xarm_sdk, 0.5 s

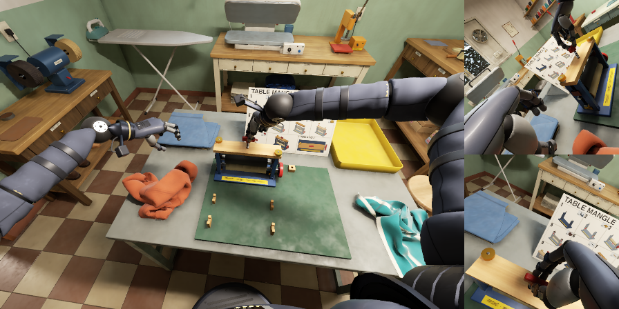R 598 -165 241, 0 28 -96, 95 -30 -9, 8, tips 15 33 124, 23 55 126, 7 56 125, -10 42 56, -22 42 51. L 635 124 226, 18 -32 -93, -43 83 -37, 49, tips 15 -15 125, 24 -79 126, 6 -79 125, -10 -40 66, -21 -39 59. Base. Camera 127 -14 707, 64 -12 -76, -18 -98 0
right.set_servo_cartesian([598.2, -164.7, 241.3, -174.7, -15.7, 71.1])
right.set_gripper_position(68)
right.move_thumb(14.7, 33.0, 123.9)
right.move_index(23.2, 55.2, 125.7)
right.move_middle(6.5, 56.2, 125.2)
right.move_ring(-10.4, 42.0, 56.3)
right.move_little(-22.0, 42.0, 51.0)
left.set_servo_cartesian([635.5, 124.0, 226.3, -158.2, 0.7, -152.5])
left.set_gripper_position(438)
left.move_thumb(15.2, -14.8, 124.6)
left.move_index(24.0, -79.1, 125.7)
left.move_middle(6.3, -79.4, 125.2)
left.move_ring(-9.7, -40.1, 66.0)
left.move_little(-21.0, -39.5, 59.3)
base.move(0.0, 0.0, 0.0)

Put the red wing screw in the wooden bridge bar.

right.set_servo_cartesian([598.4, -164.5, 235.7, -174.8, -15.8, 71.1])
right.set_gripper_position(0)
right.move_thumb(17.1, 51.3, 117.7)
right.move_index(21.2, 44.8, 121.7)
right.move_middle(6.1, 47.2, 120.7)
right.move_ring(-10.6, 42.2, 56.2)
right.move_little(-21.7, 42.1, 50.9)
left.set_servo_cartesian([635.5, 124.0, 226.8, -158.2, 0.7, -152.5])
left.set_gripper_position(441)
left.move_thumb(15.0, -14.6, 124.6)
left.move_index(23.9, -79.3, 125.7)
left.move_middle(6.4, -79.5, 125.1)
left.move_ring(-9.8, -40.1, 65.3)
left.move_little(-21.6, -39.3, 58.8)
